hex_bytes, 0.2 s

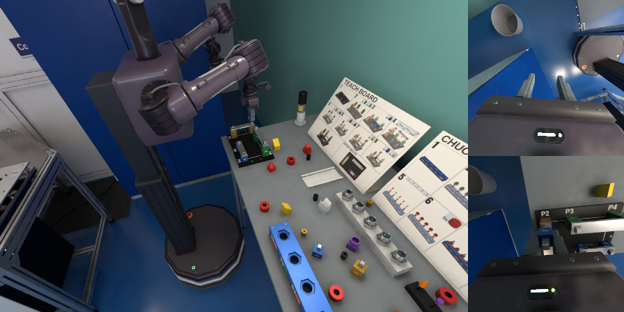R 23 596 960, 0 100 0, 24 0 -97, 27. L -159 565 1327, -1 100 0, -22 0 -98, 46. Base. Camera 707, -7 66 75, 99 11 0

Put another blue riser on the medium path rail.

7FF80A800800800800FFF80080080080080080095E800800800
